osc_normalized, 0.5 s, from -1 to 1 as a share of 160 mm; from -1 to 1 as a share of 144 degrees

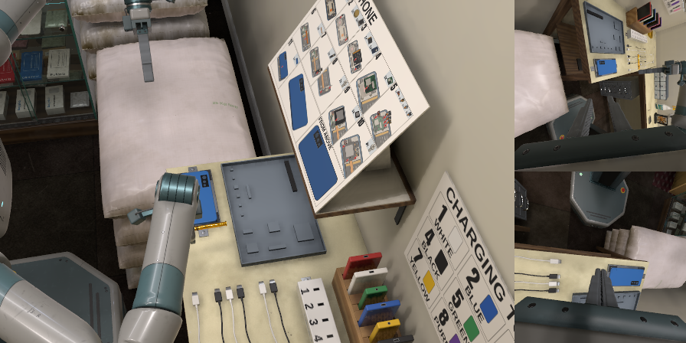R 499 -158 133, 0 30 -95, 0 95 30, 1. L 478 275 206, 0 -71 -71, 0 -71 71, 36. Base. Camera 474 -846 1219, 17 59 -79, 98 -21 5

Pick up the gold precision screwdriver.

[-0.008, 0.215, -0.039, 0.067, -0.097, 0.205, 0.99, 0.006, -0.034, 0.001, 0.000, 0.000, 0.000, 0.44, 0.000, 0.000, 0.000]
